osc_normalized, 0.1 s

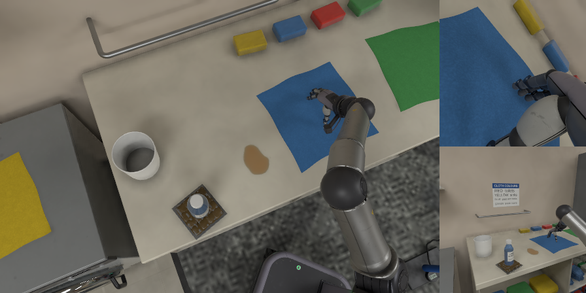R 322 -600 926, 2 -2 -100, 75 -66 3, 81, tips 13 -11 103, 18 89 104, 3 90 105, -10 90 102. Camera 460 -53 1877, 11 -30 -95, -93 -38 1

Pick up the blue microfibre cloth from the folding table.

[0.000, 0.000, -0.024, 0.000, 0.000, 0.000, -1.00, 0.000, 0.000, 0.000, 0.000, 0.000, 0.000, 0.000, 0.000, 0.000, 0.000, 0.000, 0.000]
